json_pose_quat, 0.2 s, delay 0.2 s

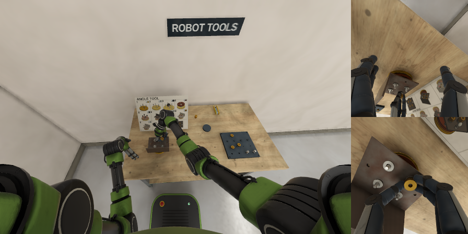R 536 106 74, 0 0 -100, 72 -69 0, 17, tips 0 -17 145, 12 17 147, -12 16 146. L 446 307 97, 13 -22 -97, 86 50 0, 126, tips 0 75 145, 12 -74 147, -12 -74 147. Base. Head 0 52. Camera 109 2 887, 62 0 -78, 0 -100 0
{"right": {"position": [0.536, 0.106, 0.074], "rotation": [0.002, 0.919, 0.394, -0.001], "gripper": 0.017, "thumb": [0.000, -0.017, 0.145], "index": [0.012, 0.017, 0.147], "middle": [-0.012, 0.016, 0.146]}, "left": {"position": [0.446, 0.307, 0.097], "rotation": [0.114, 0.494, 0.860, -0.065], "gripper": 0.126, "thumb": [0.000, 0.075, 0.145], "index": [0.012, -0.074, 0.147], "middle": [-0.012, -0.074, 0.147]}, "base": [0.000, 0.000, 0.000], "head": [0.001, 0.901]}

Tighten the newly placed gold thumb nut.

{"right": {"position": [0.539, 0.107, 0.073], "rotation": [0.003, 0.990, 0.142, 0.000], "gripper": 0.001, "thumb": [0.000, -0.006, 0.141], "index": [0.012, 0.009, 0.144], "middle": [-0.012, 0.010, 0.144]}, "left": {"position": [0.447, 0.307, 0.097]}, "head": [-0.001, 0.901]}
